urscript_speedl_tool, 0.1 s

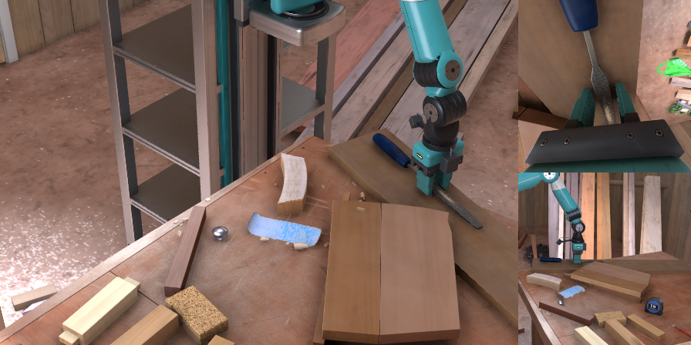R 367 1098 1446, 0 100 0, 87 0 50, 36. Camera 1137, 0 60 80, 100 0 0

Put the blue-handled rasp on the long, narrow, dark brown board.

speedl(in_tool([0.000, 0.000, 0.000, 0.00, 0.00, 0.00]), a=5)
rq_move(159)
